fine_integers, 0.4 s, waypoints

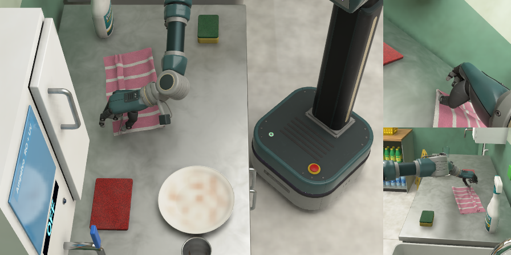R 767 -173 891, 35 -23 -91, 70 -59 41, 28, tips 15 17 124, 15 76 125, 6 43 74, -10 40 66, -22 39 59. Camera 1262 746 2352, -37 -43 -83, -73 68 -3
76728,-17296,89089,24969,11813,3135,2758,1548,1711,12410,1482,7595,12507,623,4343,7427,-1004,4012,6620,-2170,3898,5948

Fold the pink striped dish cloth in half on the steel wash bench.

78309,-18246,89082,24962,11819,3149,2713,1553,1679,12422,1528,7549,12497,619,4363,7491,-992,4023,6677,-2125,3897,5881
